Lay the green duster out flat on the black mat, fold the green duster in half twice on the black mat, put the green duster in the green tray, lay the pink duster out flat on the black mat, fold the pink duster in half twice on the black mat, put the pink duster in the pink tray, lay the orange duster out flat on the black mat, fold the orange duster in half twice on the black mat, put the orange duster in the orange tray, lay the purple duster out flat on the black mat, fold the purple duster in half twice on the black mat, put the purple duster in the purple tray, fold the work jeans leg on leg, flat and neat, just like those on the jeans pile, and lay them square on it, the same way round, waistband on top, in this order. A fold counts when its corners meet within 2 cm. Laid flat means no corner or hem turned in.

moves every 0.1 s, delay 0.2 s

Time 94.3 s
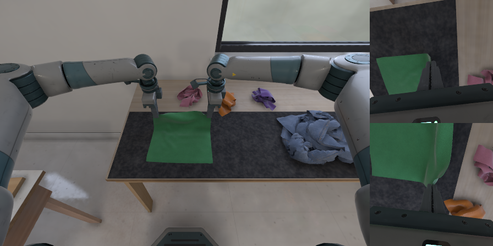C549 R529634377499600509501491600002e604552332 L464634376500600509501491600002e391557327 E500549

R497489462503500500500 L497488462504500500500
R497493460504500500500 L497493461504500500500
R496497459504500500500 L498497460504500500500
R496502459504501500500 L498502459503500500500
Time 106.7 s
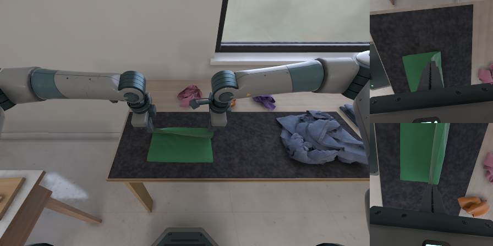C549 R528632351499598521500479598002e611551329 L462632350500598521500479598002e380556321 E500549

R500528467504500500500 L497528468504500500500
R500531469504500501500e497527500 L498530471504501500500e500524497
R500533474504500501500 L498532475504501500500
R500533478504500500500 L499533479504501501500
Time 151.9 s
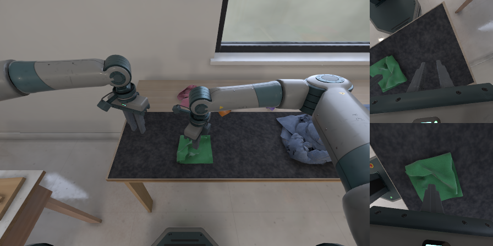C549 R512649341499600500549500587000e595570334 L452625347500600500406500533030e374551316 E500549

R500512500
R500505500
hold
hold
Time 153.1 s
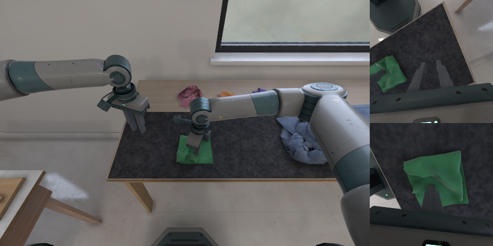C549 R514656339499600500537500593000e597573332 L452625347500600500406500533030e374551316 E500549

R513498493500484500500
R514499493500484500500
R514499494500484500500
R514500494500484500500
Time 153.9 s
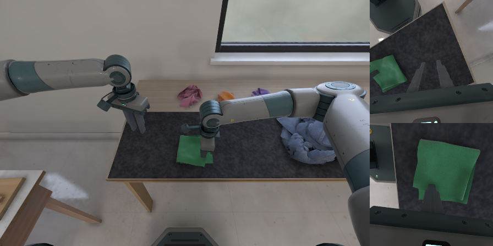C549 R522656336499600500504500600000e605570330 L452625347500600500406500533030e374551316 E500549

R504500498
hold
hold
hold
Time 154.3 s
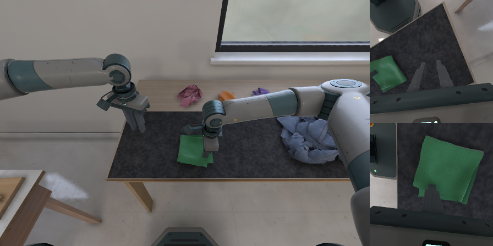C549 R523655336499600500499500600000e606569330 L452624347500600500406500533030e374551316 E500549

hold
R502501501500498500500
R504501503500496500500
R506501505500493500500
R509500507500491500500
R510500509500490500500
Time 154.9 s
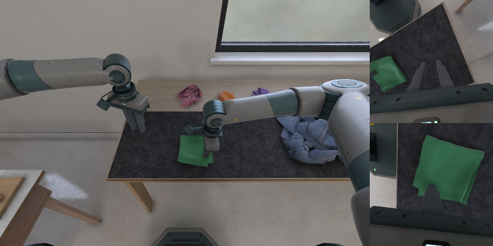C549 R524655337499600500496500600000e607569329 L452624347500600500406500533030e374551316 E500549

R511500509500490500500
R509500508500492500500
R507499505500494500500
R504499503501496500500
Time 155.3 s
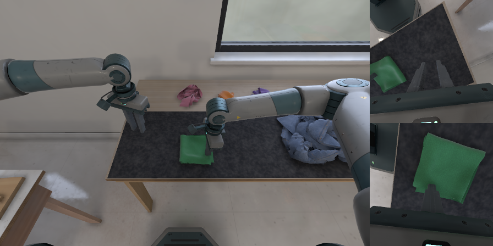C549 R526655339499600499485501599000e609567328 L452624347500600500406500533030e374551316 E500549

hold
hold
R501500500
hold
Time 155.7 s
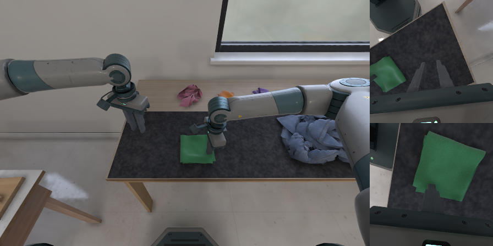C549 R527655340499600500482500598000e609567328 L452624347500600500406500533030e374551316 E500549

hold
R501490499500500500540
R502481499500500501540
R503478499498499505540
R504481497497497511531
R505487496495496516500
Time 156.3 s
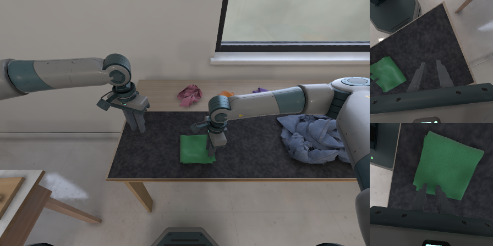C549 R528652340499600500482500598050e611565327 L452624347500600500406500533030e374551316 E500549

R507491494494495520500
R508494493494495522500
R508494492494496523500
R509495490494496523500
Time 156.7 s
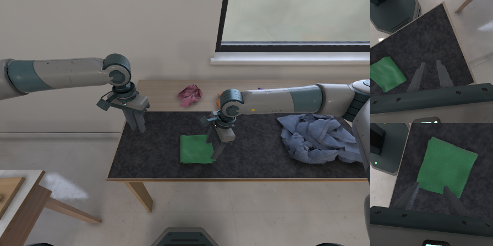C549 R529648339482598494477502597070e624566319 L452624347500600500406500533030e374551316 E500549

R511495488494496522500e537511463
R512495486494495522500
R514495485494495522500
R516494483494495523500
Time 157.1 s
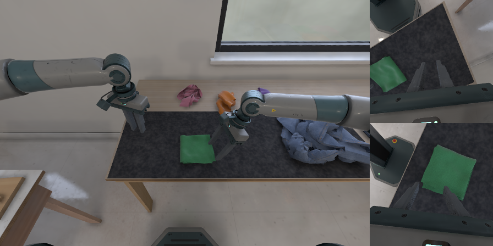C549 R532647336460590485472503596070e636570308 L452624347500600500406500533030e373551316 E500549

R518495482495496522500
R517495485496497519500
R514496488497498514500
hold
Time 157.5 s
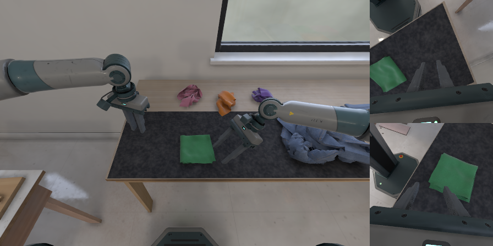C549 R537646331441577477466502594070e645574295 L452625347500600500406500533030e373551316 E500549

R503498496499499504500
hold
hold
hold
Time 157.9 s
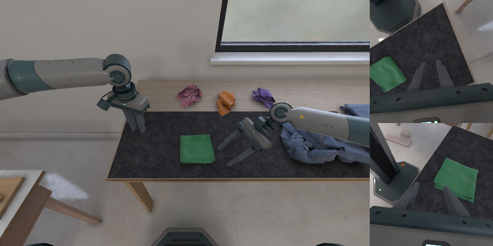C549 R540645329434571475465500594070e648576291 L452625348500600500406500533030e373551316 E500549

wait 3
R499499499
hold
hold
R496500500501502497460
R493501501501503493460
R489502502502505487460
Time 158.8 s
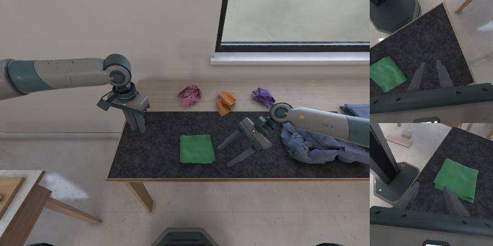C549 R540645329434571475465500594070e647576292 L452625348500600500406500533030e373551316 E500549

R488502504503506483460
R486502505504507481500
R485502506505507480500e477484534
R485501505505508480500
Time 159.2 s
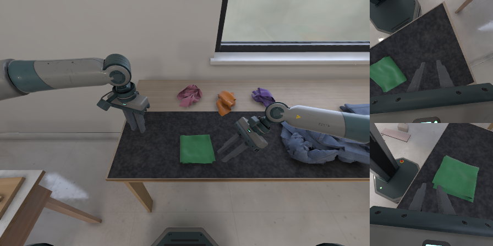C549 R537646330443579479470503595007e644573298 L452625348500600500406500533030e373551316 E500549

R485501505505508480500
R486500505504508480500
R486500504504508480500
R486499504504508480500
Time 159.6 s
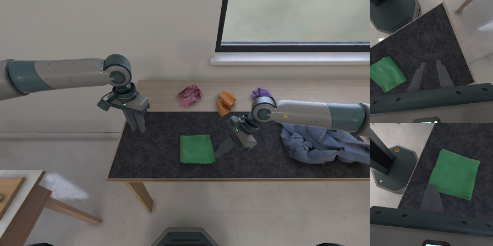C549 R532647331460591487478504598000e635569309 L452625348500600500406500533030e373551316 E500549

R487499504505508479500
R487499504505508479500e449487540
R488499504505508480500
R490500503504506483500
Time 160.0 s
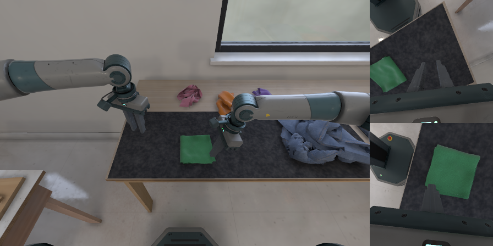C549 R528647333480598494488503599000e621565321 L452625347500600500406500533030e374551316 E500549

R492499502503505487500
hold
hold
hold
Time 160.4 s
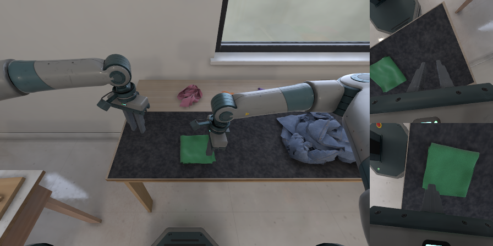C549 R525647334497600499495501600000e609563329 L452625347500600500406500533030e374551316 E500549

hold
hold
hold
R497508500
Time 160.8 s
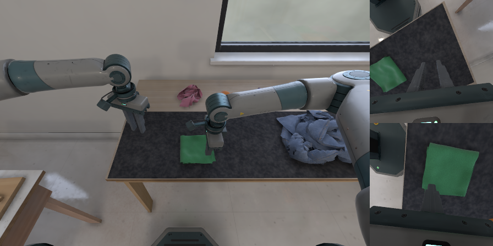C549 R525647334499600500496500600000e608562329 L452625347500600500406500533030e374551316 E500549

R495516501
R496523500
R498523500
R500517499
hold
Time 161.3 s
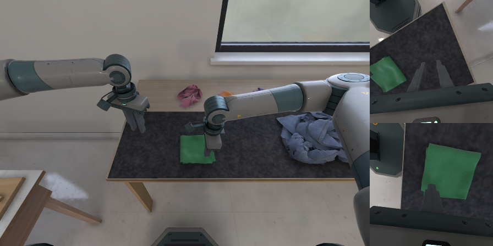C549 R523652335499600499496501600000e606566330 L452625347500600500406500533030e374551316 E500549

hold
hold
hold
hold
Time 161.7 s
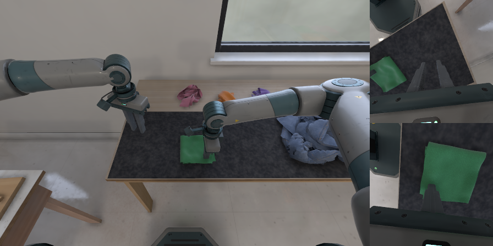C549 R523655335499600499496501600000e606568330 L452625347500600500406500533030e374551316 E500549

hold
R501500499
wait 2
R501500500
R502500502500499500500
R503500504500498500500
R504500505500497500500
R504500506500497500500
R505499506500497500500
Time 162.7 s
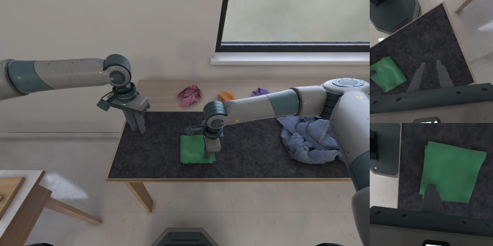C549 R524655335499600499494501600000e607568329 L452625347500600500406500533030e374551316 E500549

R504500505501497500500
hold
hold
hold
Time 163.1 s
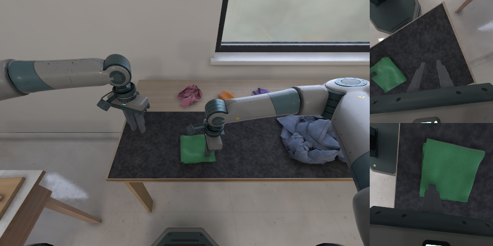C549 R525656337499600499491501600000e608567329 L452625347500600500406500533030e374551316 E500549

R501500500
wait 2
R501488499500500500540 L498496498
R501476498500499500540e501483502 L496492496
R500470499500494500540 L492486495
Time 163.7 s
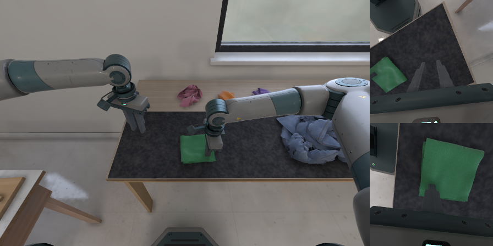C549 R525655338499600500490500600003e608567329 L452625347500600500406500533030e374551316 E500549

R497470499500488500510 L489482494
R494474501500482500500 L487480494
R491478503500479500500 L488480494
R487482505500478500500 L489480494
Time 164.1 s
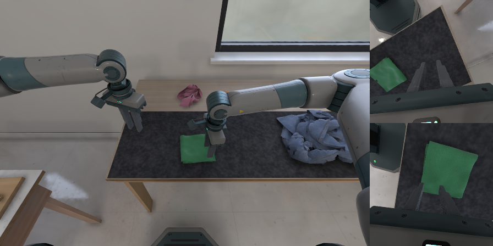C549 R525646338499600500480500598044e608560330 L449619346500600500406500533030e371548314 E500549

R485486506500477500500 L490480494
R483488507500477500500 L490480493
R482489507500477500500 L489480493
R481491507500477500500 L489480494e491488491
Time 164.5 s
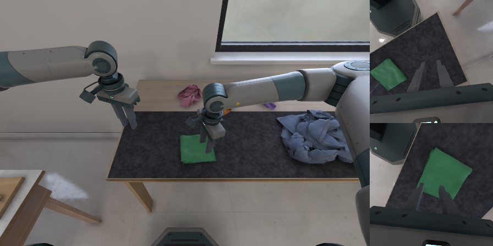C549 R520641340499600499457500590044e604556332 L445614344500600500406500533030e368545311 E500549

R481493508500478500500 L489480494
R482496506500478500500 L489481494
R483497506500478500500 L489481494
R485499504500477499500 L489481494
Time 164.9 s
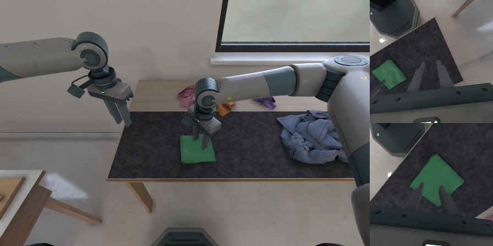C549 R514639342500600499436501577044e598555334 L441608343500600500406500533030e365542308 E500549

R486500504500477499500 L488481495
R486500503500477498500 L489480495
R486500504500477498500 L489480495
R486499503500477498500e480496506 L489481494
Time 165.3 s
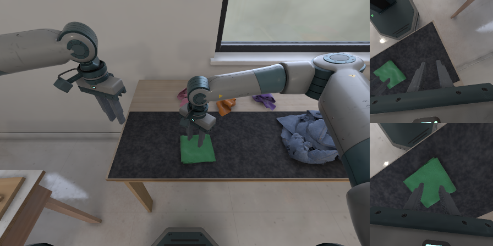C549 R509639343501600499419502559044e592555336 L438602341500600500406500533030e362540304 E500549

R486499503500478499500 L489481494
R486499502500478499500 L489480494
R487500501499478498500 L489479494
R488501502499477498500 L489479494
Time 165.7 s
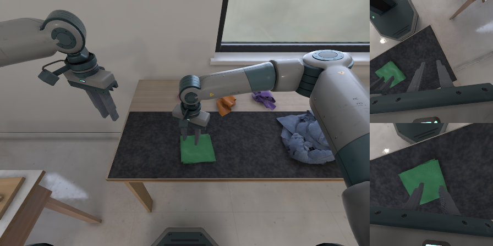C549 R504639344503600499407503537044e586554338 L434596340500600500406500533030e360537301 E500549

R488501503499477498500 L489479494
R488501503500477498500 L489479494
R487501503500478499500 L490480494
R490501502500482499500 L491483496
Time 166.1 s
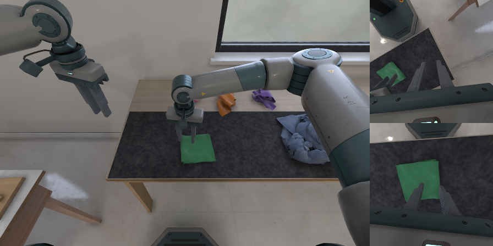C549 R500640345506600499401506513044e580553339 L430590338500600500406500533030e357535298 E500549

R492501501500486499500 L493487496
hold
hold
L500498499
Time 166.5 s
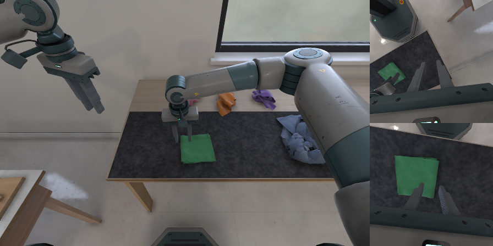C549 R497640346507600500400507495044e576553340 L428586337500600500406500533030e356534295 E500549

hold
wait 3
R502505498
R503512498
R504521498500500499500
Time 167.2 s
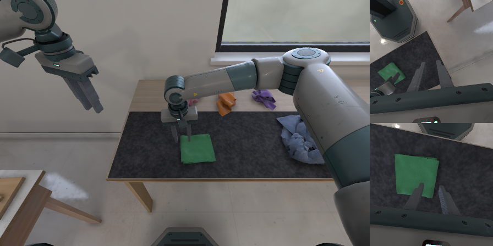C549 R497640346507600500400508494044e576554340 L427586337500600500406500533030e356534295 E500549

R504526499
R503530498
R502532497500500499500
R501527497
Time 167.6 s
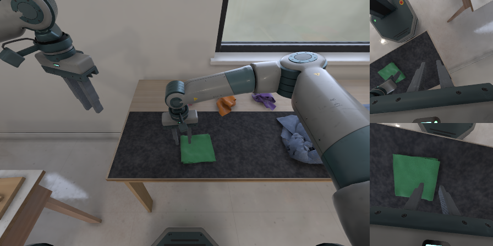C549 R497647346508600500401508494044e575558340 L427586337500600500406500533030e356534295 E500549

R500520498
R500511499
hold
R501502499
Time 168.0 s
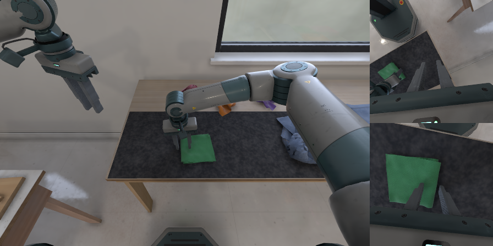C549 R497655345509600500401509494044e574563340 L427586337500600500406500533030e356534295 E500549

hold
hold
hold
R504500499500500500493
R507499499
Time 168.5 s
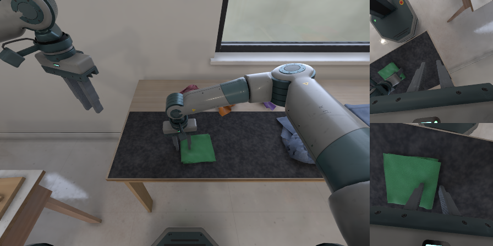C549 R497656345509600500401509494044e574564340 L427586337500600500406500533030e356534295 E500549

R509499499500500500493
R511499499
R510498499500500500493e508496499
R510498499
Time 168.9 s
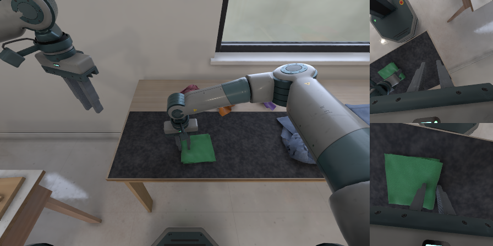C549 R499656345509600500401509494030e576563339 L427586337500600500406500533030e356534295 E500549

R509499499500500500493
R508499499
R505499500500500500493
hold
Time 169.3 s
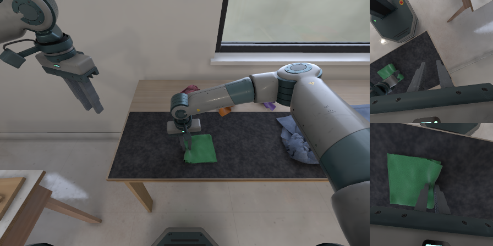C549 R502656345509600500401509494016e578563339 L427586337500600500406500533030e356534295 E500549

R502500499500500500497
hold
R502502499500500500497
hold
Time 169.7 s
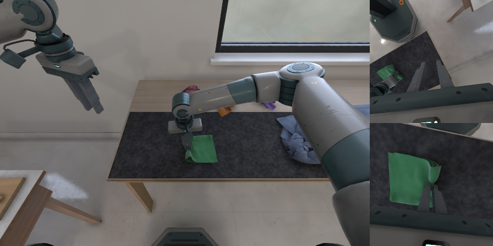C549 R503656345509600500401509494007e579562339 L427586337500600500406500533030e356534296 E500549

hold
hold
R502496499
R505487499
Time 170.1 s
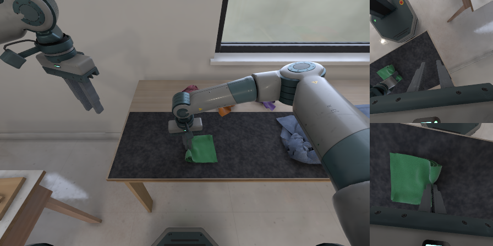C549 R503655346509600500401509494004e579562339 L427586338500600500406500533030e356534296 E500549

R510475499
R514464498500500500490
R519458498
R522458498
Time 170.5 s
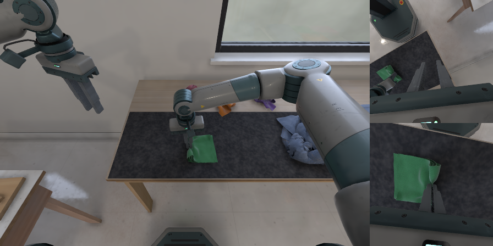C549 R505649345509600500401509494003e582558339 L427586337500600500406500533030e356534295 E500549

R524459499
R525459500
R524458500
R524457499
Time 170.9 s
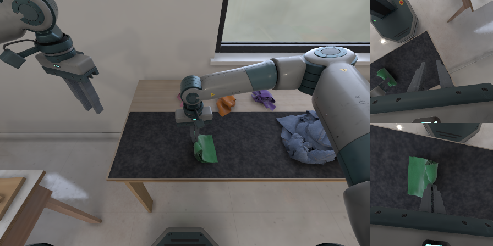C549 R512636346509600501401509494003e590550337 L427586337500600500406500533030e356534295 E500549

R522457499500500500500e523472490
R520457499500500501500
R519456499
R518455499499501502500
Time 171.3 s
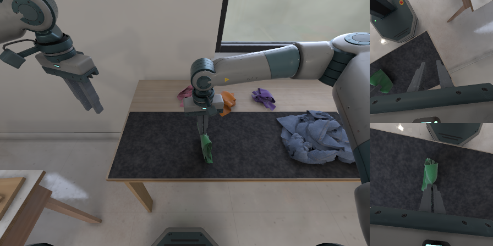C549 R519623346508600501401509494003e597541334 L427586337500600500406500533030e356534295 E500549

R516454499499502502500
R514452500499502503500
R512451500500502503500e515474488
R510451500
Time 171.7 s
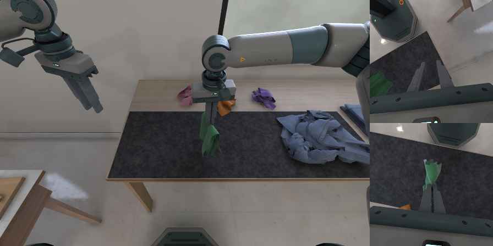C549 R524608346506600500400506496003e604533330 L427585337500600500406500533030e356534295 E500549

R510452501500502502500
R509453502500502502500
R508453502500502503500
R506453502
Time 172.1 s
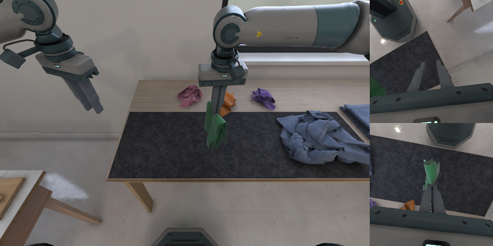C549 R527594347503600500400503497003e608526326 L427586337500600500406500533030e356534295 E500549

R505460501500501502500
R504470500e502486493
R502482500
R502491500500500501500
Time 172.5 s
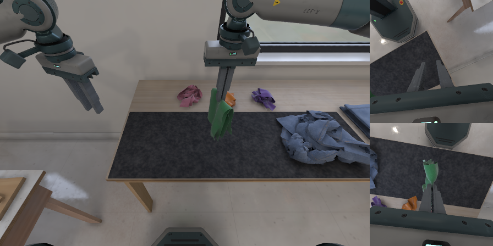C549 R528581347501600500400501499003e610520324 L427586337500600500406500533030e356534295 E500549

R501496499
hold
hold
hold
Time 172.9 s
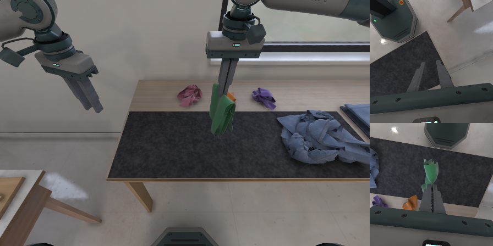C549 R528578348500600500400500499003e611518323 L427585337500600500406500533030e356534295 E500549

hold
hold
hold
hold
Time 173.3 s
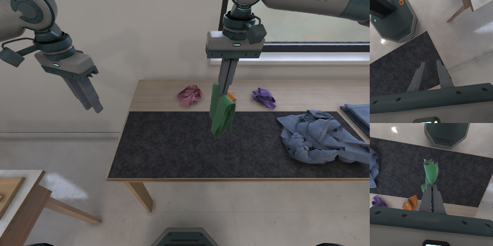C549 R528578348500600500400500499003e611518323 L427585337500600500406500533030e356534295 E500549

hold
hold
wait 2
B500499500
B500496500
